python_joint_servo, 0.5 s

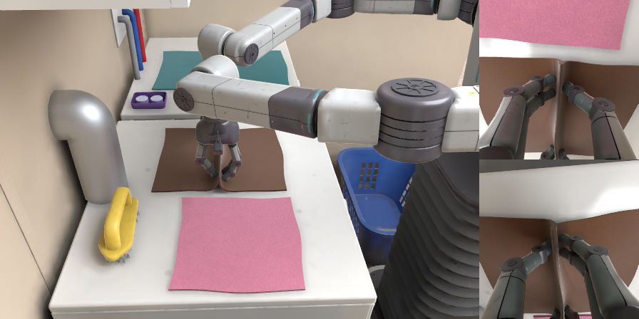R joints 92 32 -92 80 86 -84 -130, 681 -197 31, -1 0 -100, -100 2 1, 5, tips 0 -16 147, 12 6 148, -12 6 149. L joints 94 -1 -97 33 -87 83 33, 685 -17 31, -1 0 -100, 100 -2 -1, 7, tips 0 12 146, 12 -12 147, -12 -11 147. Torso joints 233. Camera 663 720 631, -2 -79 -61, -100 3 0
right.servo_j([1.609, 0.552, -1.610, 1.397, 1.501, -1.472, -2.273])
right.gripper.move(0.005)
right.move_thumb(0.000, -0.016, 0.147)
right.move_index(0.012, 0.006, 0.148)
right.move_middle(-0.012, 0.006, 0.149)
left.servo_j([1.636, -0.024, -1.691, 0.569, -1.510, 1.448, 0.574])
left.gripper.move(0.007)
left.move_thumb(0.000, 0.012, 0.146)
left.move_index(0.012, -0.012, 0.147)
left.move_middle(-0.012, -0.011, 0.147)
torso.move(0.233)

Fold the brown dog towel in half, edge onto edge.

right.servo_j([1.608, 0.551, -1.611, 1.396, 1.501, -1.471, -2.273])
right.gripper.move(0.000)
right.move_thumb(0.000, -0.002, 0.142)
right.move_index(0.012, -0.004, 0.144)
right.move_middle(-0.012, -0.005, 0.144)
left.servo_j([1.638, -0.013, -1.691, 0.591, -1.511, 1.448, 0.584])
left.gripper.move(0.000)
left.move_thumb(0.000, 0.010, 0.145)
left.move_index(0.012, -0.002, 0.147)
left.move_middle(-0.012, -0.002, 0.147)
